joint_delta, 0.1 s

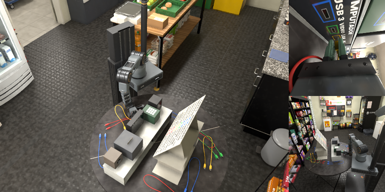R joints 57 73 119 135 95 -99, 390 -268 51, 98 -21 -6, 6 -1 100, 12. Torso joints 520. Base. Camera 1315 -996 1535, -53 45 -72, 64 77 1

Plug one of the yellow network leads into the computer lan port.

R492501498508503501488
